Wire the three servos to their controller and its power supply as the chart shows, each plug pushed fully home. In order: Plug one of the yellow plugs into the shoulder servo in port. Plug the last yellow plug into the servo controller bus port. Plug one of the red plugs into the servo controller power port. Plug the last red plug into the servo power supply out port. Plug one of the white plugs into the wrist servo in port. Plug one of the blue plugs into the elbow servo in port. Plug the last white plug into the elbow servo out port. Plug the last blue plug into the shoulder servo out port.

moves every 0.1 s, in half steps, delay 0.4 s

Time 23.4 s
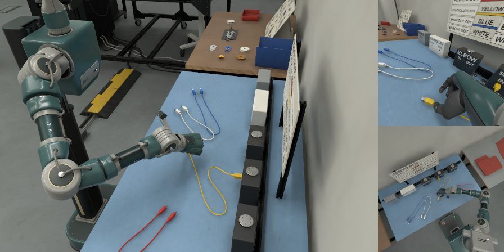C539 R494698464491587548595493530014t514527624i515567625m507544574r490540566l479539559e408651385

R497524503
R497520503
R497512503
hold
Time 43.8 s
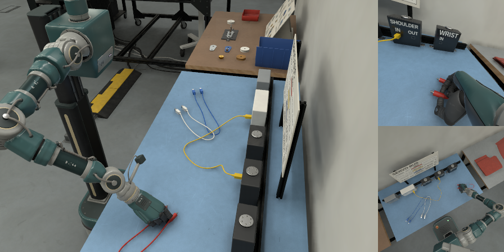C539 R471712398523593529579500438002t517534606i518559608m506543574r490540566l479539559e374617402

R498496504m500500497l500500498
R498492504i503486492m500500497r500500497l500500498
R497482503t502513493i503487493m500500497r500500497l500500498
R497472503t501508495i502491495m500500497l500501498
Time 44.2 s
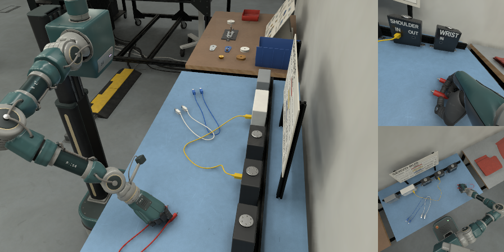C539 R471712398523593529579500438000t518536605i519557606m506544570r490540563l479539556e374617402

R496462501t500506497i501494497m500500497r500501497l500501498
R493452498m500500497l500501498
R492450497500498500500t501506497m500501498
R490454496r499501499l500501499
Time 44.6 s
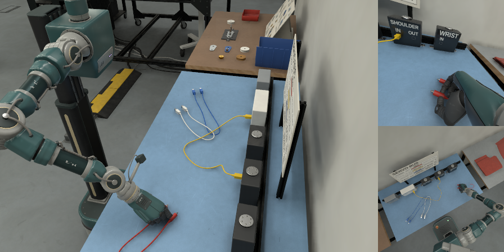C539 R471710398523593529579500438000t518536605i518557607m507544566r490540559l479539554e374615402

R492466497
R494482500
Rr500502499
R498500504
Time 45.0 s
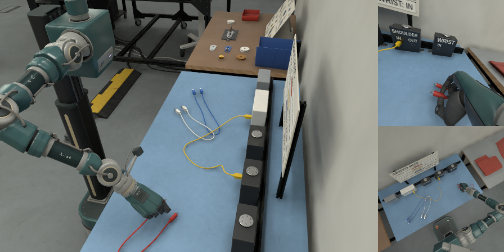C539 R470700397523593529579500439001t517535605i518557608m507544563r490541557l478541551e372606402

hold
hold
B500501500
B500506500
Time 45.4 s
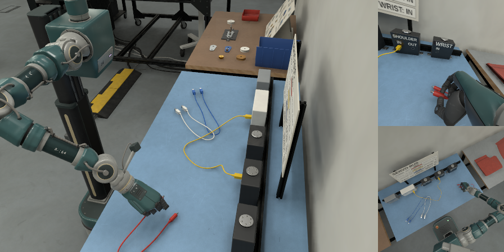C539 R469697396523593529579500439001t518535605i518557608m507545563r490543556l478541551e372604402

B500513500
B500521500
B500529500
B501535500
B501541500
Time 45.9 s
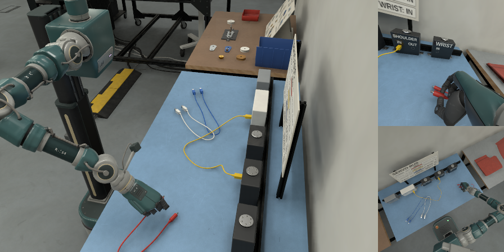C539 R469697397523593530579500439001t518535605i518557608m507545563r490543556l478541551e372604404

B500547499
B500552499
B500557500
B501561500
